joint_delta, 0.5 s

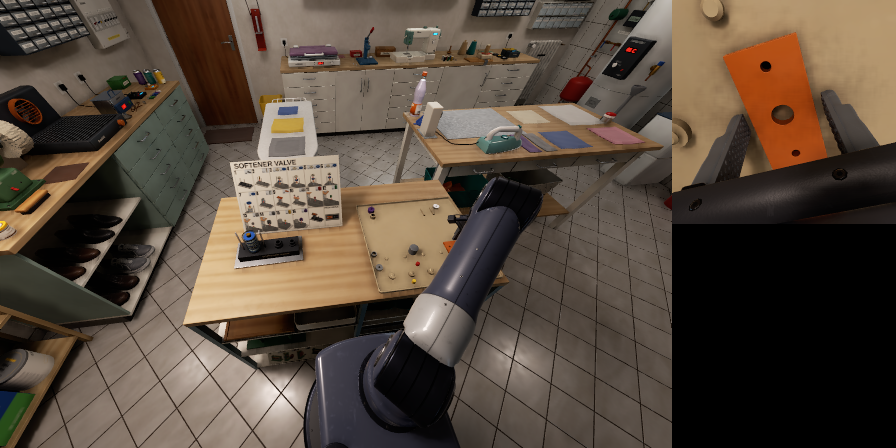R joints 46 70 52 0 59 -135, 475 -434 16, -1 1 -100, 100 -2 -1, 64. Torso joints 591. Base. Head -8 49. Camera 19 140 754, 65 -10 -75, -15 -99 0

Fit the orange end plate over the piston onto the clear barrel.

R500499502500499500479 E499500
